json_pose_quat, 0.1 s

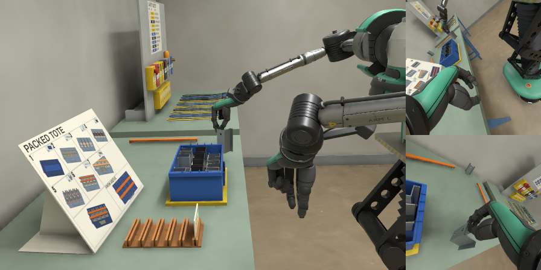R 505 -515 128, 12 -8 -99, 82 -55 14, 0, tips 15 40 124, 24 52 125, 7 52 125, -9 40 58, -21 40 53. L 334 278 170, -3 -3 -100, -9 100 -3, 23, tips 15 -28 124, 24 -66 125, 6 -66 125, -10 -40 66, -21 -39 59. Base. Camera 454 1030 507, 7 -97 -25, -100 -6 -4
{"right": {"position": [0.505, -0.515, 0.128], "rotation": [0.063, 0.879, 0.471, 0.036], "gripper": 0.000, "thumb": [0.015, 0.040, 0.124], "index": [0.024, 0.052, 0.125], "middle": [0.007, 0.052, 0.125], "ring": [-0.009, 0.040, 0.058], "little": [-0.021, 0.040, 0.053]}, "left": {"position": [0.334, 0.278, 0.170], "rotation": [0.013, 0.043, -0.999, 0.014], "gripper": 0.023, "thumb": [0.015, -0.028, 0.124], "index": [0.024, -0.066, 0.125], "middle": [0.006, -0.066, 0.125], "ring": [-0.010, -0.040, 0.066], "little": [-0.021, -0.039, 0.059]}, "base": [0.000, 0.000, 0.000]}

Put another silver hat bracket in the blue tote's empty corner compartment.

{"right": {"position": [0.505, -0.515, 0.134], "rotation": [0.062, 0.879, 0.472, 0.035], "thumb": [0.021, 0.077, 0.102], "index": [0.018, 0.032, 0.115], "middle": [0.004, 0.033, 0.113], "ring": [-0.010, 0.041, 0.057], "little": [-0.021, 0.041, 0.052]}, "left": {"thumb": [0.015, -0.027, 0.124], "index": [0.023, -0.066, 0.125], "ring": [-0.010, -0.041, 0.065]}}
